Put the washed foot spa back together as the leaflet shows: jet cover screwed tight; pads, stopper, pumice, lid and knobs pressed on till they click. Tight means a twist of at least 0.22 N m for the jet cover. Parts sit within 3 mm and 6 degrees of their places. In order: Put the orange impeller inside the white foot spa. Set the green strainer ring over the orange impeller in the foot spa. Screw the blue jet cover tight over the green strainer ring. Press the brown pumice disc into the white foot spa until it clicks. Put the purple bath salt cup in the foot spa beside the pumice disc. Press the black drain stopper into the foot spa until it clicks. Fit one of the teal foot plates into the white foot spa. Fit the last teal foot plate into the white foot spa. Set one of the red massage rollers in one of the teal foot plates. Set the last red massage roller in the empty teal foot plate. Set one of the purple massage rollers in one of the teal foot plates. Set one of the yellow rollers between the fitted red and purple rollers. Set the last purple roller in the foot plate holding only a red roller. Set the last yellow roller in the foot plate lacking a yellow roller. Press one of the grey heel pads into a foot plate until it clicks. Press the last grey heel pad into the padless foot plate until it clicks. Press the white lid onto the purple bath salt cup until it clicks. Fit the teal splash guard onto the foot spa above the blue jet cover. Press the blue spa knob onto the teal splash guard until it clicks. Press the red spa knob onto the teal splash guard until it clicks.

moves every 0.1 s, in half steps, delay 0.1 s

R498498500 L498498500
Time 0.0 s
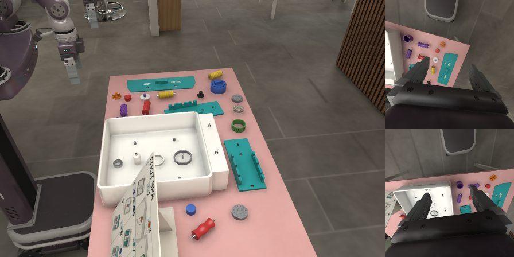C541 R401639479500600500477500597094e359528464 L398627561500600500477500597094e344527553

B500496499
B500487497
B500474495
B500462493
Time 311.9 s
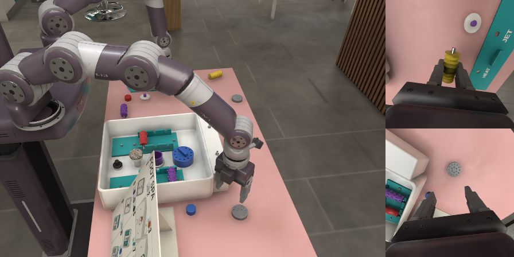C541 R528682391500600500580500440070e472584400 L468690538500600501492499600030e450565531

L500462418498530500500
L498464414498530500500
L500464412498530500500
L500470414500530500500
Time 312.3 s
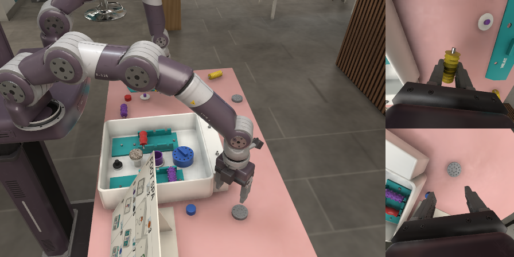C541 R528682391500600500580500440070e472584400 L468682519500600501515499599030e449557516

L500480418500530500500
L500488420498532500500
L498492420498532500500
L498494418498530500500
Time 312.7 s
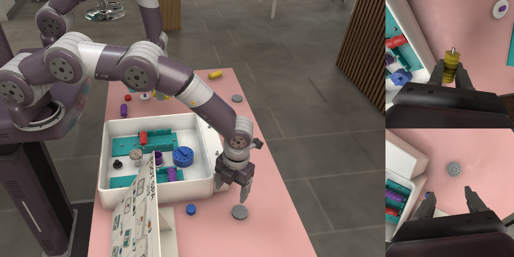C541 R528682391500600500580500440070e472584400 L469679501501600501538499593030e448555502

L498496418498530500500
L500500418498530500500
L502502418498530500500
L504502418498530500500
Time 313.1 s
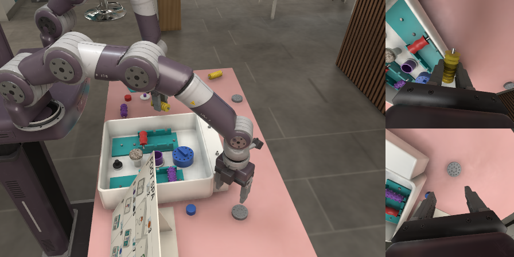C541 R528682391500600500580500440070e472584400 L469679486501600501555499583030e447555492

L504500418498530500500
L500498420498530500500
L500496418498530500500
L500494420498530500500
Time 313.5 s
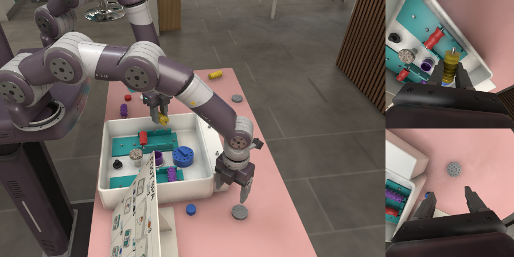C541 R528682391500600500580500440070e472584400 L469679465500600501575499567030e444557477

L498494420498530500500
L498494420498530500500
L500496420498530500500
L500500420498530500500
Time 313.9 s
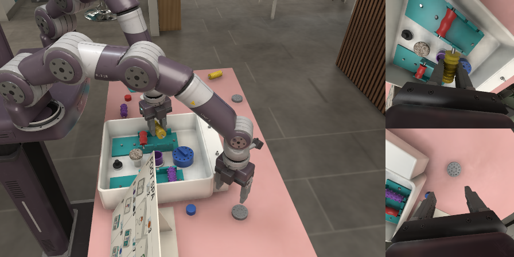C541 R528682391500600500580500440070e472584400 L470678447500600500588500548030e440560467

L500504422498530500500
L500510418498530500500
L500518418498528498500
L502534426498524498500
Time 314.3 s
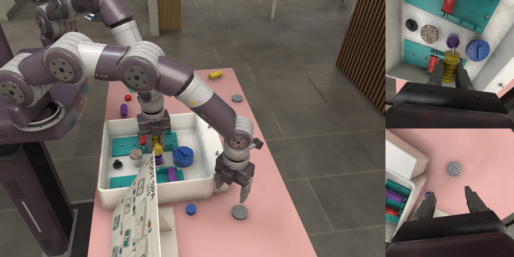C541 R528682391500600500580500440070e472584400 L470680432500600500596500529030e438565460

L505548438498520500500
L505554456498514500500
L501554474498508498500
L498542488
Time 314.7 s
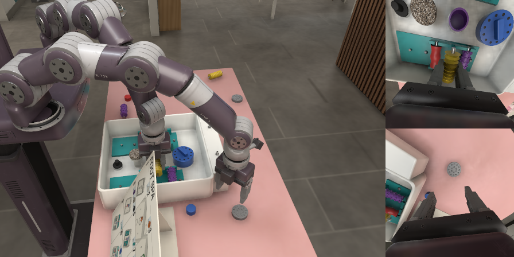C541 R528683391500600500580500440070e472584400 L471692419500600500599500516030e439581451

L496526498
L496512500
hold
hold
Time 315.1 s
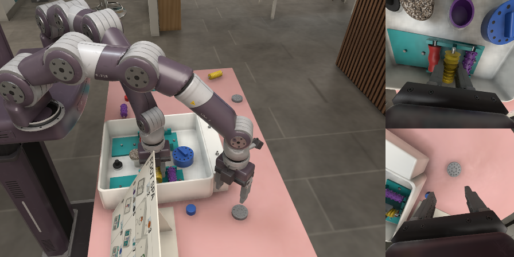C541 R528682391500600500580500440070e472584400 L471696418500600500599500516030e439585450

hold
hold
hold
L498498504
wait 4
L500500502
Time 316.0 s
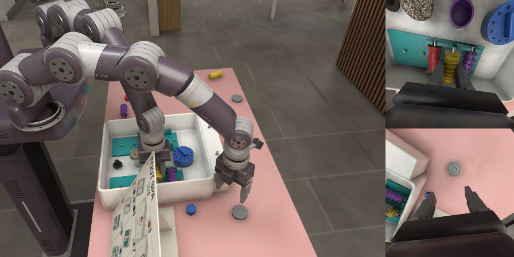C541 R528682391500600500580500440070e472584400 L471696418500600500599500516030e439584450

hold
L500502502
L500502502
L502502502
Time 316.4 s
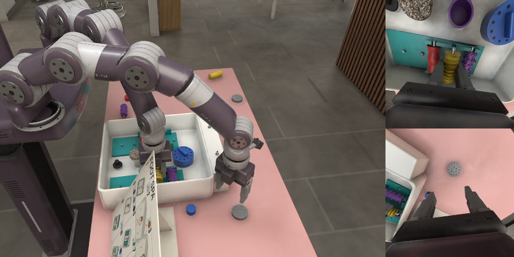C541 R528682391500600500580500440070e472584400 L471697418500600500599500516030e439585450

L502500502
L500500504
L500502504
L502502502500498500500
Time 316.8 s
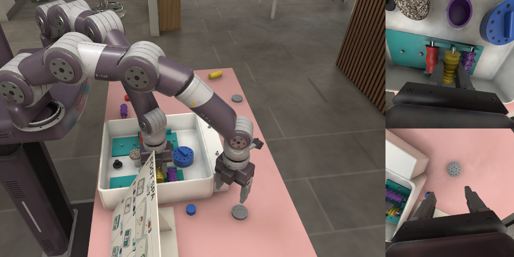C541 R528682391500600500580500440070e472584400 L472697419500600500599500516030e440586450

L502500502
L500500502
hold
hold
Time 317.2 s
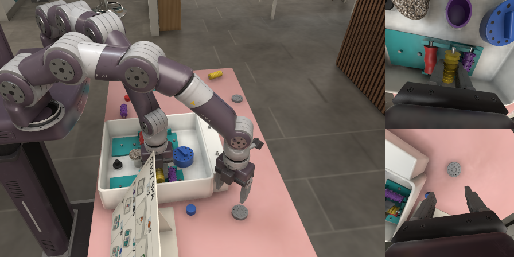C541 R528682391500600500580500440070e472584400 L472698419500600500599500517030e440587450

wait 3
L498502500
L498504498
L496504498
L496504500
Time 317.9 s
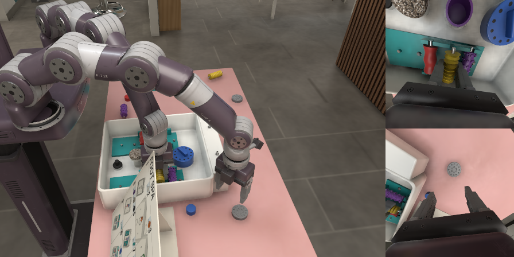C541 R528682391500600500580500440070e472584400 L472699418500600500599500517030e440588450

L498504502
L498504502
L498504502
L498502502
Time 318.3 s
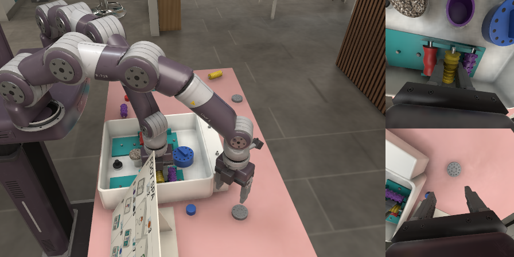C541 R528682391500600500580500440070e472584400 L472700418500600500599500517030e440589450

L498502502
L498504502
L498504502
L498504502
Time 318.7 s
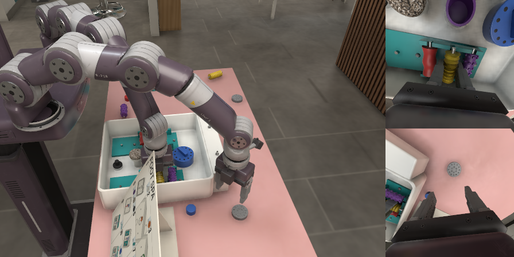C541 R528682391500600500580500440070e472584400 L472701418500600500599500517030e440590450

L496506502
L498498502
hold
hold
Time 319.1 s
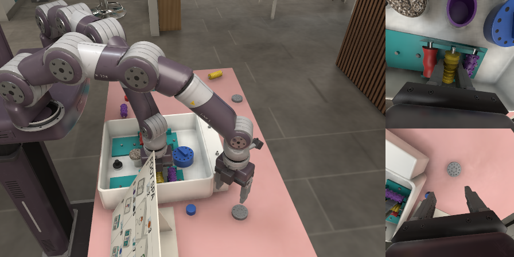C541 R528683391500600500580500440070e472584400 L472701418500600500599500516030e440590450

hold
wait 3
L496498504
hold
L496500504
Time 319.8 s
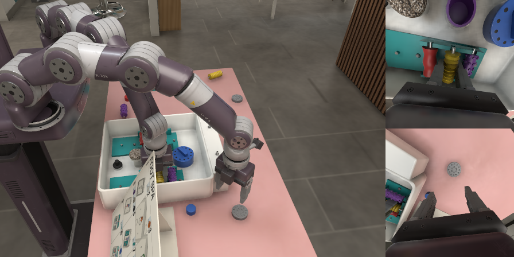C541 R528683391500600500580500440070e472584400 L472701418500600500599500517030e440590450

L496502502
L496504502
L498504502
L498502502
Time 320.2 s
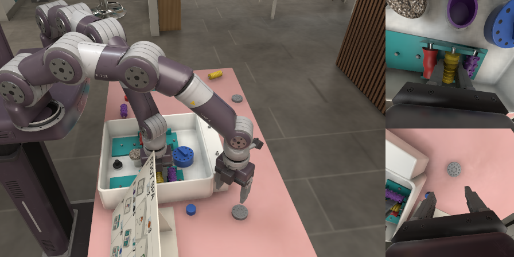C541 R528682391500600500580500440070e472584400 L472702419500600500599500517030e440591450

L498502502
L498502502
hold
L498500500
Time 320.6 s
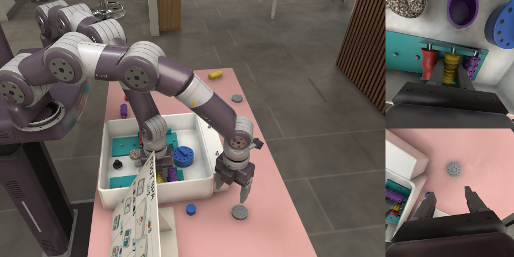C541 R528682391500600500580500440070e472584400 L472703419500600500599500517030e440591450

L498502500
L496502502
L496502502
hold
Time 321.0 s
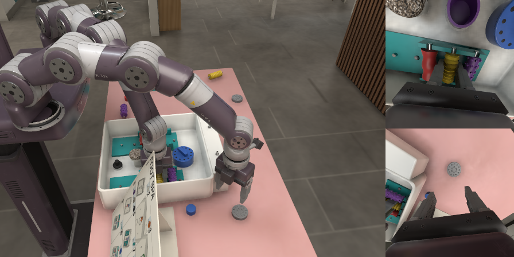C541 R528682391500600500580500440070e472584400 L472704419500600500599500517030e440592449

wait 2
L498500502
L498500502500500500515
L498500502500500500505
L498498502500500500496
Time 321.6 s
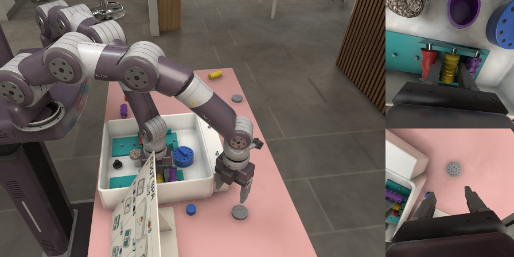C541 R528683391500600500580500440070e472584400 L472704419500600500599500517035e440592449

L498498502
hold
L498498502500500500497
hold
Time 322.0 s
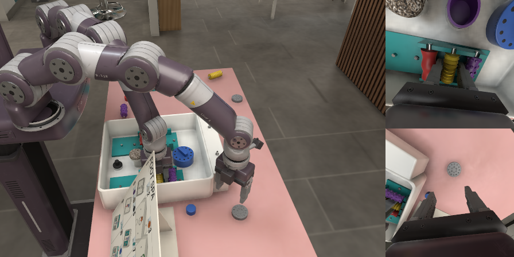C541 R528682391500600500580500440070e472584400 L472704419500600500599500517035e440592449

hold
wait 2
L498494502
L498490502
L498484500
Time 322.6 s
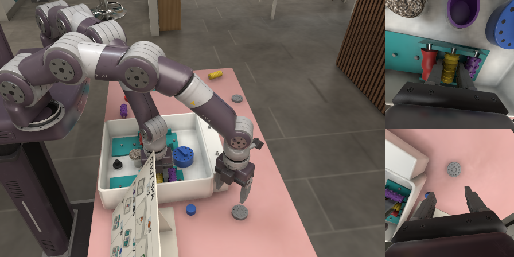C541 R528682391500600500580500440070e472584400 L472703419500600500599500517035e440592449

L500480500
L498474500
L498468502
L496456506
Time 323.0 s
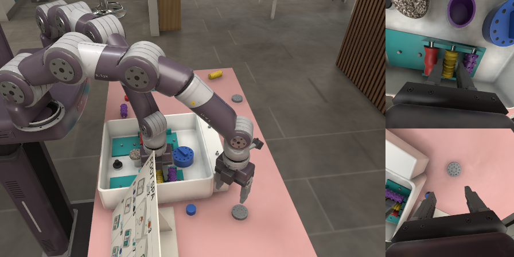C541 R528682391500600500580500440070e472584400 L472698418500600500599500517035e440587450

L492444512498498500500
L487436526
L485436544
L479448564
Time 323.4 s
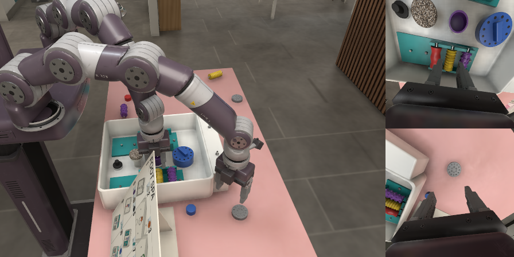C541 R528682391500600500580500440070e472584400 L470685424501600499598500518035e438572454

L470464579
L464480591
L458492595502500500511
L454498595
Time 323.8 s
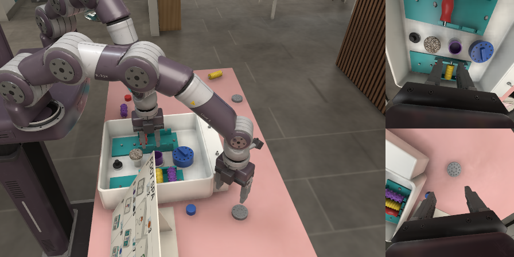C541 R528682391500600500580500440070e472584400 L463680443501600499598499518047e437560463

L454500591
L456502591
L458502593
L458504593
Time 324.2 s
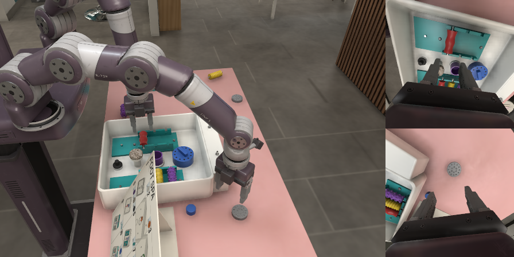C541 R528682391500600500580500440070e472584400 L453680463501600499598499517046e438555472

L458506595
L456504591
L454502589
L456500587
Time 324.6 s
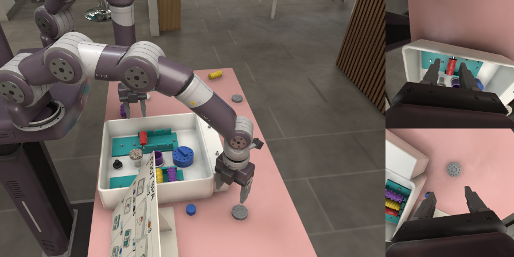C541 R528682391500600500580500440070e472584400 L445681480501600499598499517046e440554481

L458500589
Re500504500 L458508587e528514575
L454516587e528526583
L452526587e522538596
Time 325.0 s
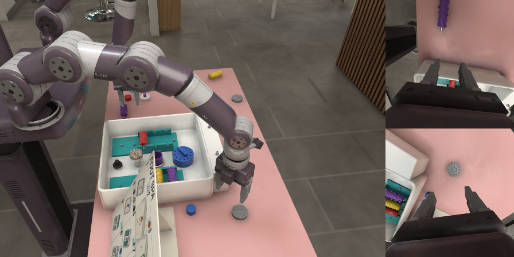C541 R528682391500600500580500440070e472584400 L435683501501600498598500517046e446557502

L450534585502498500500
L454540575
L461548561
L471552543
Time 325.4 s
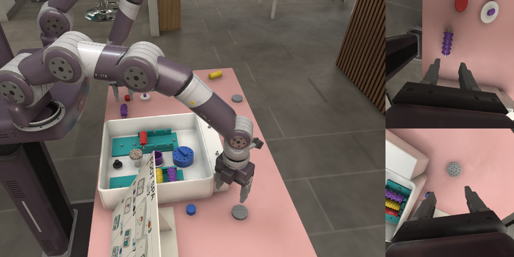C541 R528682391500600500580500440070e472585400 L427691516500600498598500518046e448565520

L483548528
L492540514
L496530502
hold
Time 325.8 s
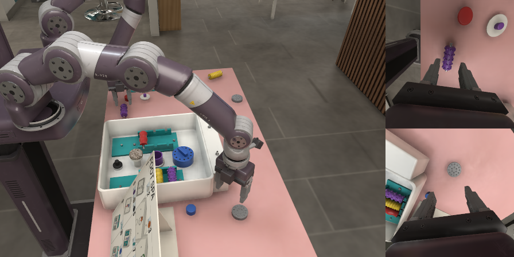C541 R528682391500600500580500440070e472585400 L424701521500600499598500518046e449580532

L498502500
hold
hold
hold
hold
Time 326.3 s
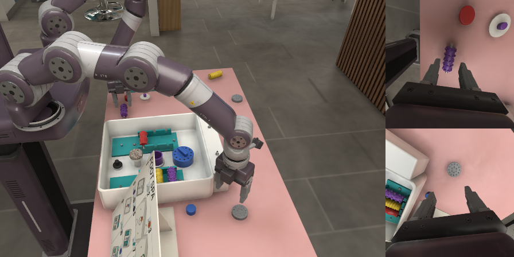C541 R528682391500600500580500440070e472585400 L424702521500600499598500518046e449581532

L500500500
hold
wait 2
L496506500
L494514500502498500500
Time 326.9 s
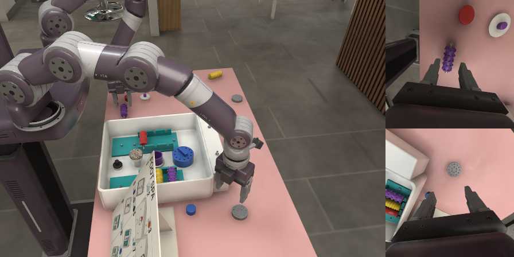C541 R528682391500600500580500440070e472585400 L424702521500600499598500518046e449581532

L494518502
L496516502
L496516500
L498516502
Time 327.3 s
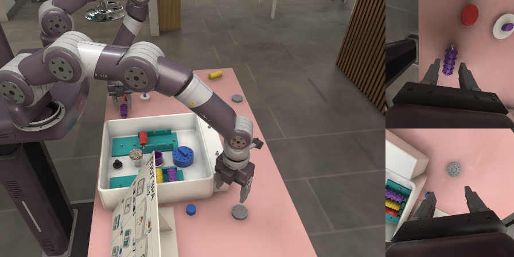C541 R528682391500600500580500440070e472585400 L423706521500600500598500519046e450586532

L498516502
L498516502
L498514500
L500512500
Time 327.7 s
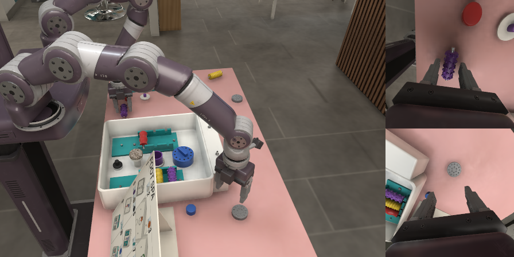C541 R528682391500600500580500440070e472585400 L423710521500600500598500519046e451591533

hold
L498500500
hold
L498500500
hold
